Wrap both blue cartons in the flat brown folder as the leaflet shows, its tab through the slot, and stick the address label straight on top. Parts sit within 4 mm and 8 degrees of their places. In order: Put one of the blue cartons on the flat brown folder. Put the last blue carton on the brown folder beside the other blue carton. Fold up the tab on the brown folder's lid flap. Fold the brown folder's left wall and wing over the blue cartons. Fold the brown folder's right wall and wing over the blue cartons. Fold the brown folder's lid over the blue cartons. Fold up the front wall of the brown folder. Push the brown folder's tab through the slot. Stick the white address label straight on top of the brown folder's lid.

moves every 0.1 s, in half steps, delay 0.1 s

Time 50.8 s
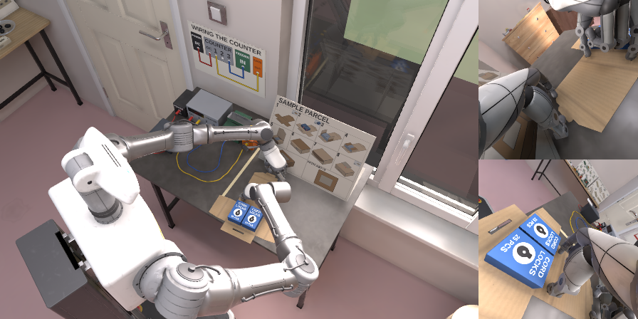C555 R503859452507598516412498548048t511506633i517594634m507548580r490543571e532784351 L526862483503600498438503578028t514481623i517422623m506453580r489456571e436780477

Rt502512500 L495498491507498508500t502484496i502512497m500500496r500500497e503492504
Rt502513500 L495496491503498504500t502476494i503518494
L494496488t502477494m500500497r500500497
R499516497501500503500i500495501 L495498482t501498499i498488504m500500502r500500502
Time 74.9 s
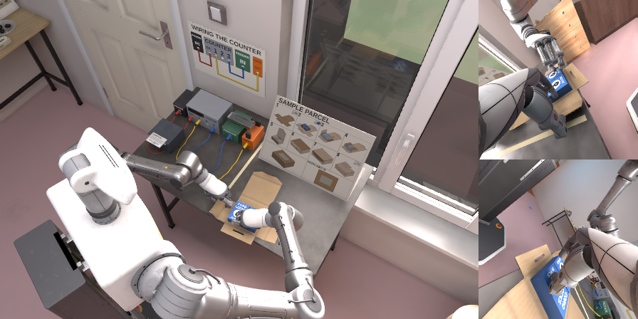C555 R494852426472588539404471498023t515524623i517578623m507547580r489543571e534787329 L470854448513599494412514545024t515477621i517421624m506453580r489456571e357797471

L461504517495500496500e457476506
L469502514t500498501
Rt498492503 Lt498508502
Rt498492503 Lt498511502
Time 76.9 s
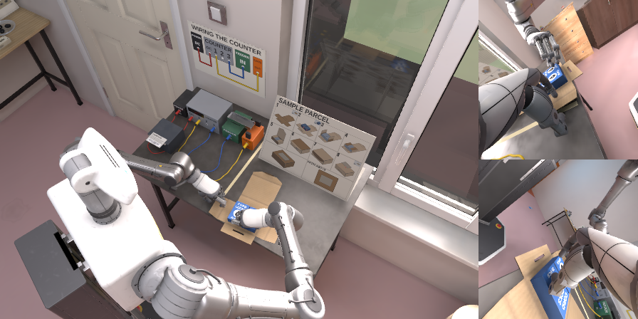C555 R493852426472588539404470498024t515523622i517578623m507547580r489543571e534787329 L465860451521597490413523544024t515477622i517421624m506453580r489456571e350793472

L521504488496500494500
L529498485497500492500
L527496484497500492500
Rt498491503 L521496488496500494500
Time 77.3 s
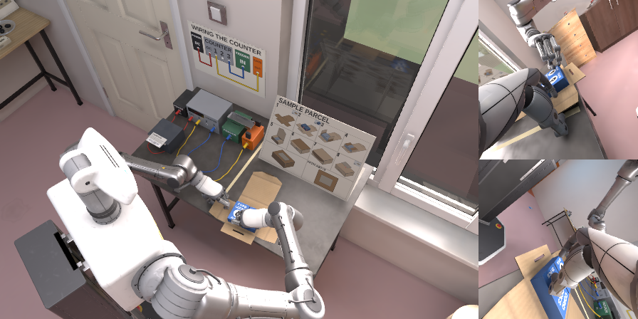C555 R493852426472588539405470498024t515523622i517578623m507547580r489543571e534787329 L470860448526596487415529543024t515477622i517421624m506453580r489456571e353796471

hold
L503494499
L503484499499500497500
L505476498497498496500
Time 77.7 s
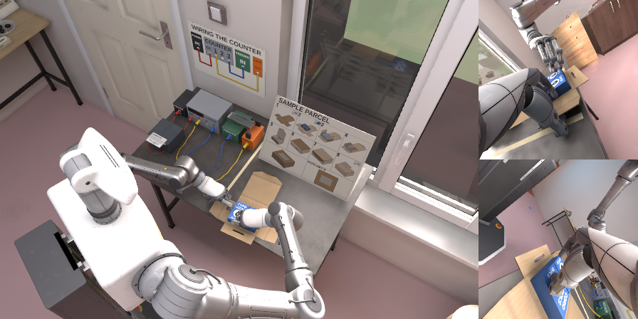C555 R493852426472588539404470498024t515523622i517578623m507547580r489543571e534787329 L472859447528595486415532543025t515477622i517421624m506453580r489456571e353796471

L512474499496494498500
L517476497496488503500
L519476498497486507500
L521478499497484507500
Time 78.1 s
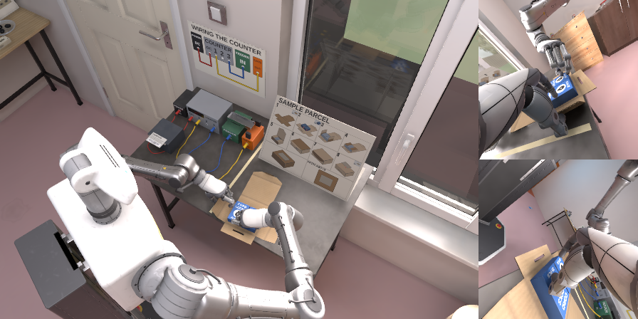C555 R493852426472588539404470498024t515523622i517578623m507547580r489543571e534787329 L475853447527595485412531535025t515478622i517421624m506453580r489456571e354799467

L522482500496484509500t500499500
L518488500497488507500
L510494498500494504500t500498500
hold
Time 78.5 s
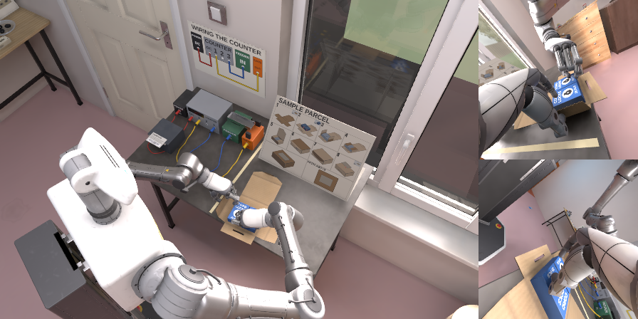C555 R493852426472588539405470498024t515523622i517578623m507547580r489543571e534787329 L478851447524596485408527527025t515478622i517421624m506453580r489456571e356804462

Rt498492503
hold
Lt500498500
hold
L505500498499498502500t500502500i500497500
L515500496499496506500t499506503i500493503
L521498497497492505500t497512506i499490506
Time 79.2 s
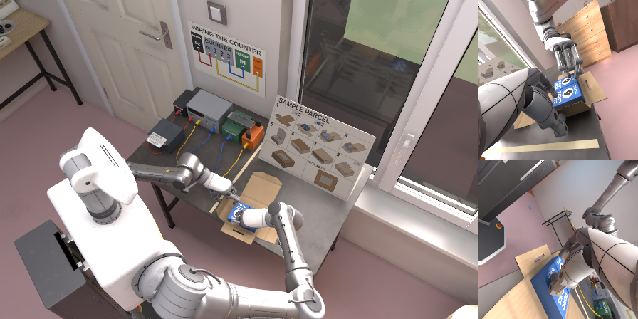C555 R493852426472588539404470498024t515523622i517578623m507547580r489543571e534787329 L479851447523596485407526526028t515480623i517419624m506453580r489456571e358805461

L526494497495488502500t497514509i500490509
L526488497495484497500t498509506i500493507
L526486497494482495500t499506502
L525486499491482496500t500504500
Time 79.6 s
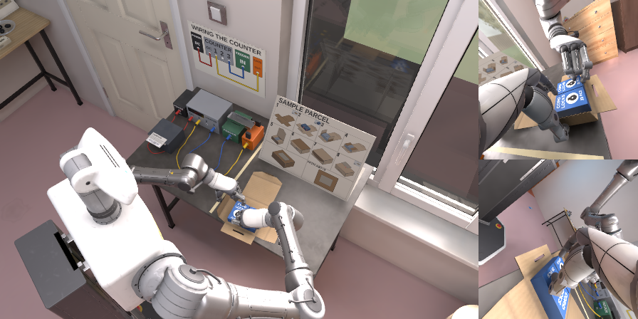C555 R494852426472588539404470498024t515523622i517578623m507547580r489543571e534787329 L484849446524596484405526515052t511497631i516407634m506453580r489456571e362810455

L524488500491482496500t500503499
L521486501494482495500
L519482502495484496500
L517480502494484495500
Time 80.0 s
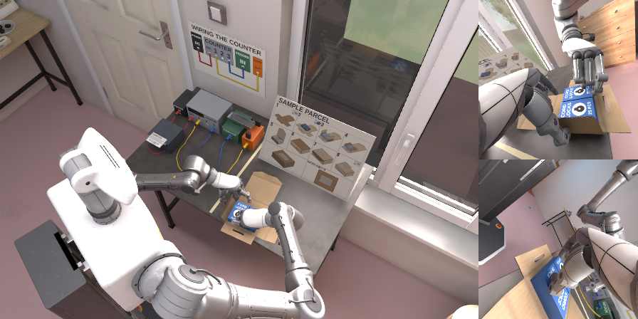C555 R494852426472588539405470498024t515523622i517578623m507547580r489543571e534787329 L489846446529594481404530501057t510502630i516406634m506453580r489456571e365814447

L518478504492482494500
L520482501495484493500t500498500
L518488495498490495500
L515496492500496496500t500498500
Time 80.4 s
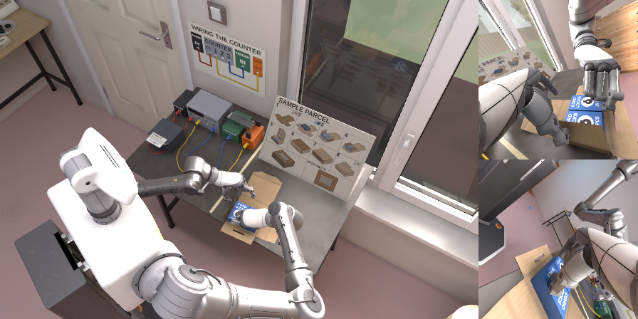C555 R494852426472588539405470498024t515523622i517578623m507547580r489543571e534787329 L493841447535592480406533488056t510502630i516406634m506453580r489456571e368817440

L515506492501498494500t500498500
L512510493
L510514494t500498501
L509514495t500498501
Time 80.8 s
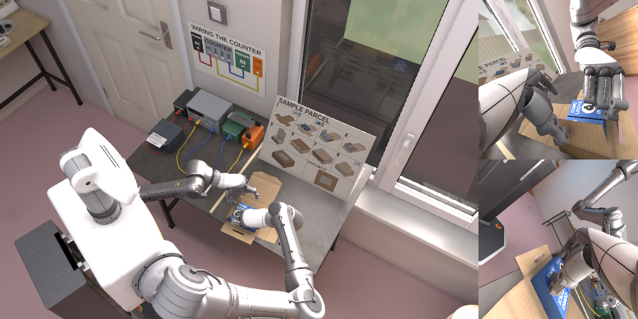C555 R494852426472588539405470498024t515523622i517578623m507547580r489543571e534787329 L496843445538591481408536487054t511500630i516406634m506453580r489456571e369818437

L505514498
L503514499t500498500
L501516498
L497514501t500499500
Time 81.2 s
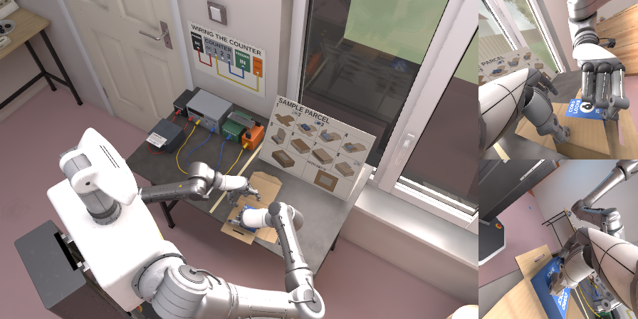C555 R494852426472588539405470498024t515523622i517578623m507547580r489543571e534787329 L497845445538591481408536487052t511498631i516406634m506453580r489456571e370818436

L494510504
L493506505t500499500
hold
hold
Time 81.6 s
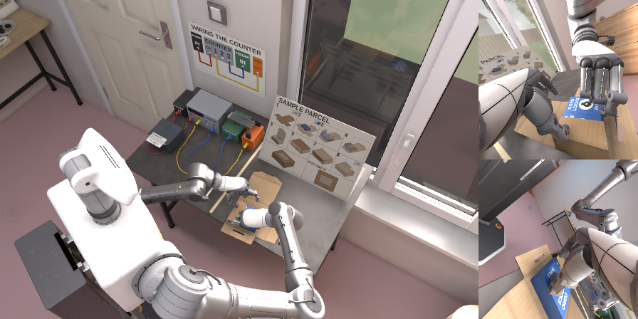C555 R494852426472587539405470498024t515523622i517578623m507547580r489543571e534787329 L496846445538591481408536487048t512494631i516406634m506453580r489456571e369818437

Lt500502501
hold
hold
L494504504
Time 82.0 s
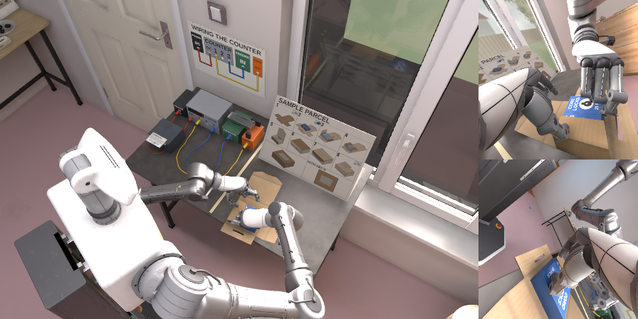C555 R494852426472588539405470498024t515523622i517578623m507547580r489543571e534787329 L496846445538591481408536487048t512493631i516406634m506453580r489456571e369818437

L491502505t500501500
L490502506
L488502506
L491504505
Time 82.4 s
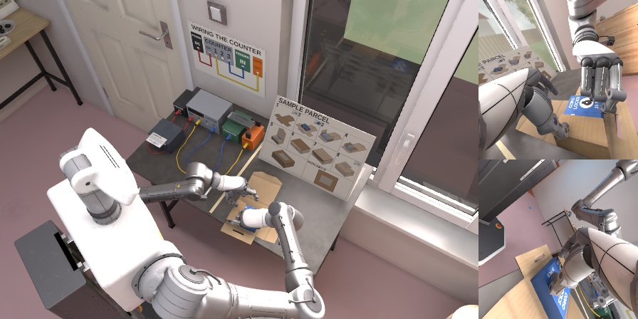C555 R494852426472587539405470498023t515523622i517578623m507547580r489543571e534787329 L495846446538591481408536487045t512491631i516406634m506453580r489456571e367818437

hold
hold
hold
L494506504
L490506506e490498497
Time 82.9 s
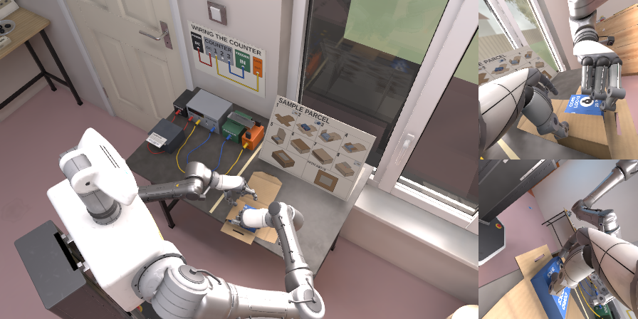C555 R494852426472587539405470498023t515523622i517578623m507547580r489543571e534787329 L494846446538591481408536487044t512490631i516406634m506453580r489456571e366817438

L488510506503504499500
L488514501503506499500
hold
Lt499507500
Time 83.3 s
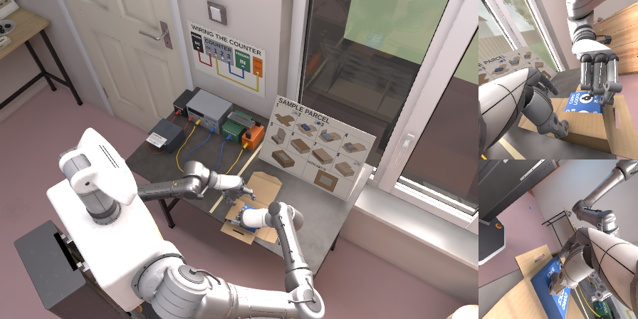C555 R494852426472588539405470498023t515523622i517578623m507547580r489543571e534787329 L492847447538591481407536489042t513487631i516406634m506453580r489456571e365817439

Lt499508500
L497508501
Lt499508500
Lt499508500
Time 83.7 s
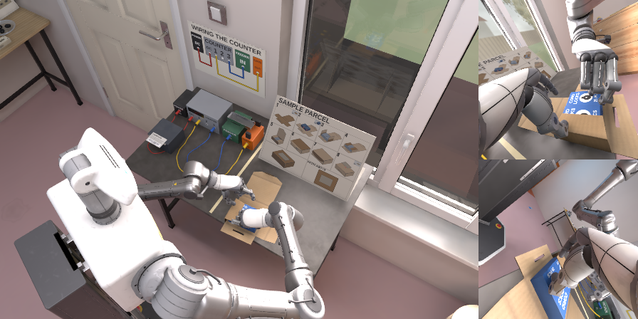C555 R494852426472588539405470498023t515523622i517578623m507547580r489543571e534787329 L492847447538591481407536489042t513488631i516406634m506453580r489456571e365817439

Lt499508500
Lt499508500
Rt498491503 Lt499508500
Lt499508500
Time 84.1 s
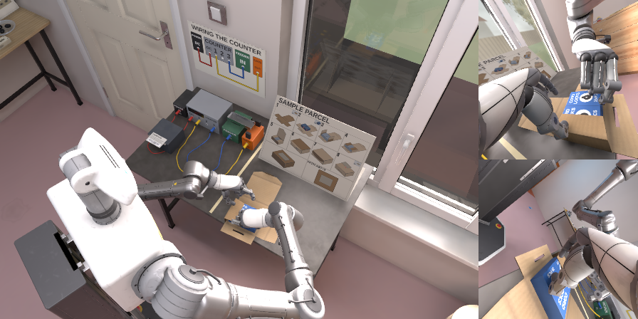C555 R494852426472588539405470498023t515523622i517578623m507547580r489543571e534787329 L492847447538591481407536490044t512489630i516406634m506453580r489456571e365816439

Lt499508500
Lt499509500
hold
hold
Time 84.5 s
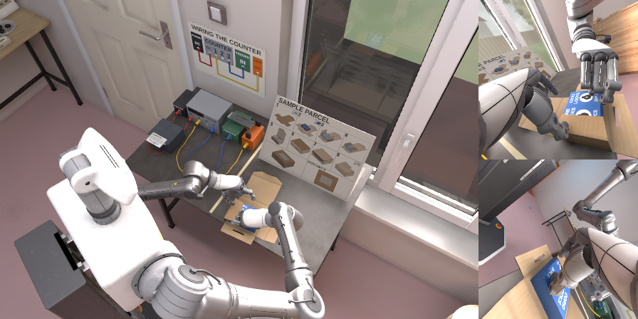C555 R494852426472588539405470498024t515523622i517578623m507547580r489543571e534787329 L492847447538591482407536490045t512491630i516406634m506453580r489456571e365816439

hold
Lt499508500
Lt499509500
L498514499
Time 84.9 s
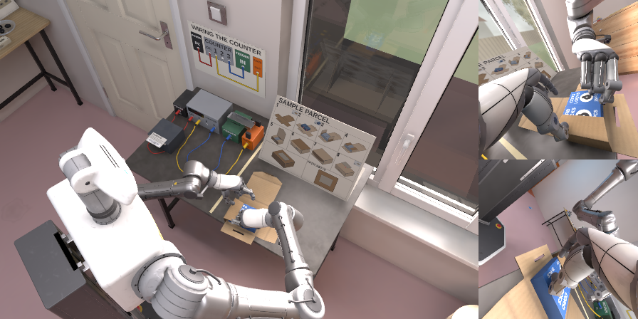C555 R494852426472588539405470498024t515523622i517578623m507547580r489543571e534787329 L492847447538591482407536490046t512492630i516406634m506453580r489456571e365816439

R502510496497502505500 L499518497
R512480494494506504500 Lt499509500
R528460493489510504500e525472490
R543468494484516501500t500500499
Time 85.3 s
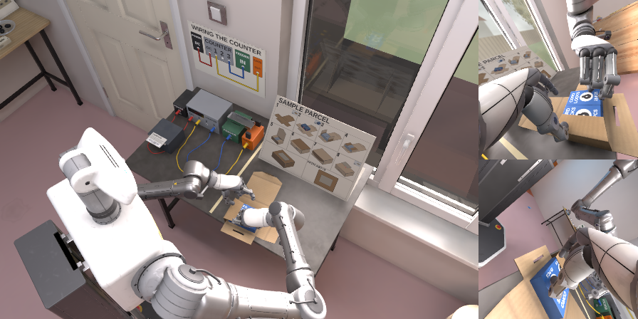C555 R496848425473589537405470503032t514515625i517578623m507547580r489543571e537784327 L492847447537591482407536490046t512492629i516406634m506453580r489456571e365817439

R554492490479520499500t501506498 Lt498510500
R558502490478520500500t501507498
R560504491477522498500t501505499 Lt498510501
R560504491475522497500
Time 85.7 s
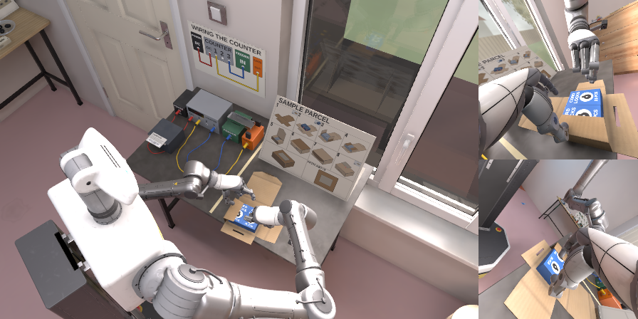C555 R509848423479595525407473523025t515521623i517578623m507547580r489543571e541779326 L492847447537591482407535490047t512493629i516406634m506453580r489456571e365817439

R558506490477522498500
R558510490478520496500
R553520492478518494500
R533550496483512490500e498500523
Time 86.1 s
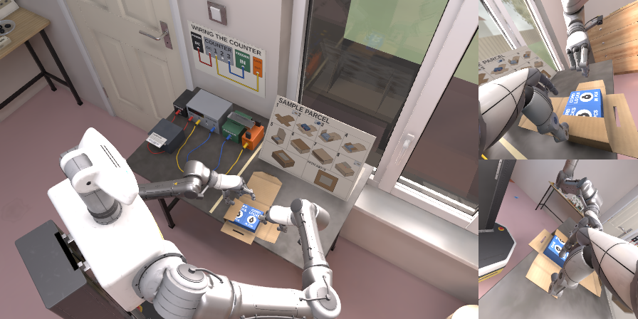C555 R523851420484598510411481542024t515522623i517578623m507547580r489543571e543775328 L492847447537591482407535490047t512492629i516406634m506453580r489456571e365817439

R512568497490506489500e488514525
R502550501495502493500
R497524501
R496508500501500498500
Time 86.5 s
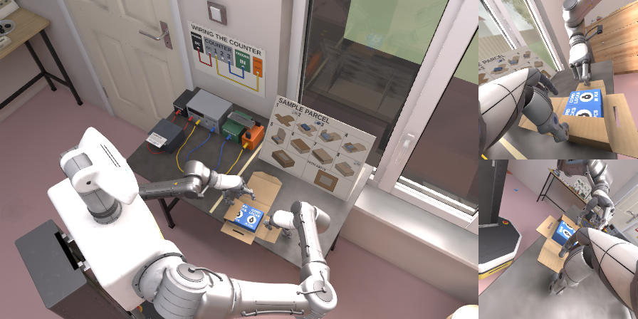C555 R524862420488599505412487545024t515523622i517578623m507547580r489543571e541778332 L492847447537591482407535490047t512492629i516406634m506453580r489456571e365816439

R493502501
R483502507
R475502510
R479502508
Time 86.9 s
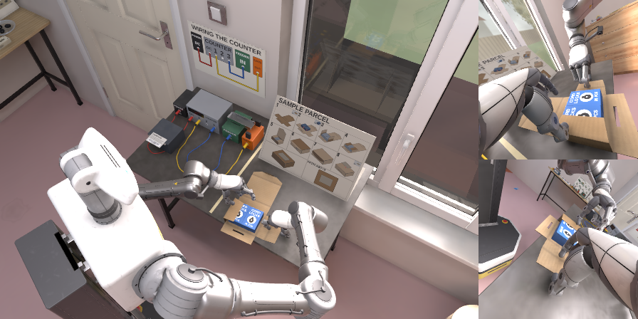C555 R522862421489599505411488545025t515522622i517578623m507547580r489543571e540779332 L492847447537591482407535490047t512492629i516406634m506453580r489456571e365816439

R487502505t500501500
Rt501504500
R492502503
R494498504t501506500
R495492502t501507500
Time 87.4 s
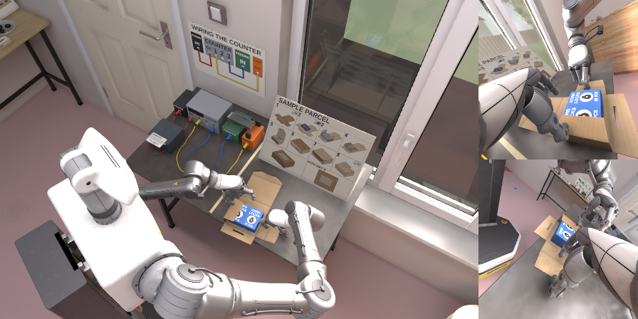C555 R521861422490599505412488545028t514518622i517578623m507547580r489543571e540779332 L492847447537591482407535490047t512492629i516406634m506453580r489456571e365816439

R492486503t501508500
R492480503t502509499
R489476504503500504500t502510499
R486476506t502511498
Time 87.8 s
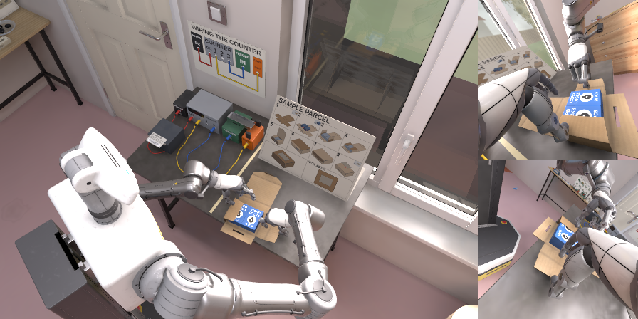C555 R521859422489599506412488545028t514519623i517578623m507547580r489543571e541777331 L492847447537591482407535490047t512493630i516406634m506453580r489456571e365816439

R483480507502498505500
R483484507502498505500t502513498
R485490508
R495496502t503514498
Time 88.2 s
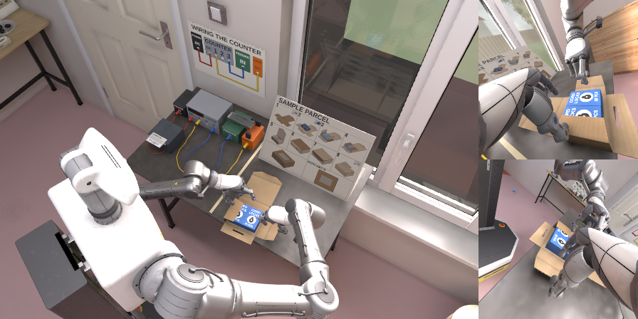C555 R519855423487599507412485545027t515520623i517578623m507547580r489543571e542777331 L492847447537591482407535490047t512493630i516406634m506453580r489456571e365816439

R520500490503500504500t502513498
R536504480502500505500
R525502485t500501500
R507498495t499493501
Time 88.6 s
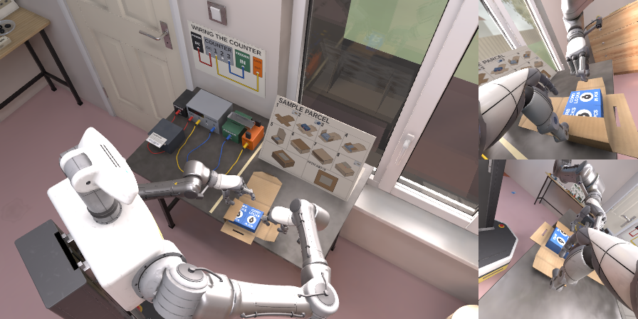C555 R524855420485599508412483545014t517532621i517578623m507547580r489543571e542777329 L492847447537591482407535490047t512492630i516406634m506453580r489456571e365816439

R500498500t498491501
Rt499493501
hold
hold
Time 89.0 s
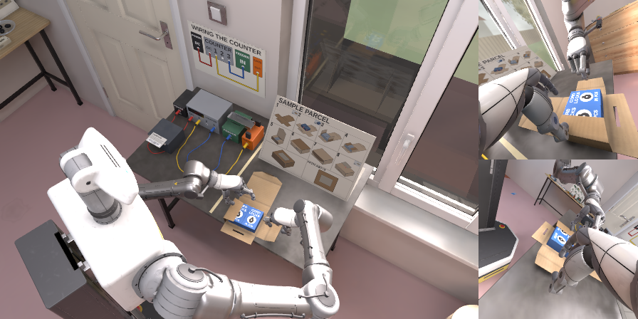C555 R524855420485599508412483545023t515523622i517578623m507547580r489543571e542776329 L492847447537591482407535490047t512492630i516406634m506453580r489456571e365816439

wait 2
R499500502
hold
R499500502
hold
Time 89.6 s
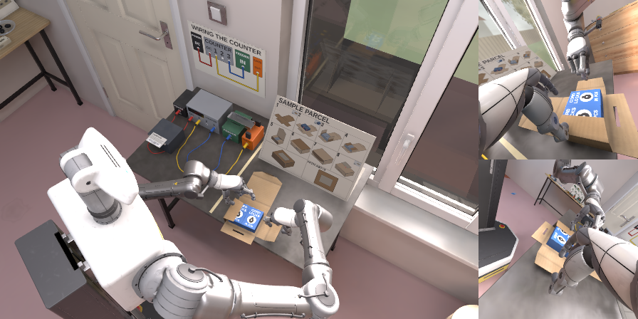C555 R524855420485599508412483545023t515523622i517578623m507547580r489543571e542777329 L492847447537591482407535490047t512492630i516406634m506453580r489456571e365816439

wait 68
R501520498504500506500
R502538496506500510500e485522513
R499532497505500509500
R495514502502500505500
